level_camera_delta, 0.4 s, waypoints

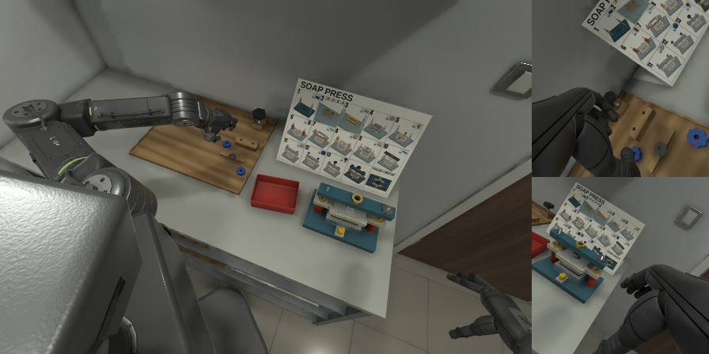R 375 502 52, -21 96 19, 31 -12 94, 81, tips 13 -10 103, 18 89 104, 3 90 105, -11 90 102, -24 88 86. L -107 586 543, 1 100 9, -69 7 -72, 24, tips 13 -14 90, 13 -65 91, 5 -37 62, -8 -34 55, -18 -33 50. Base. Camera 753, 3 83 55, 100 -4 0

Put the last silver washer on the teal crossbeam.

R500500500t500500500 L489513488490497501501t500500500i500500500m500500500r500500500l500500500 B500500500
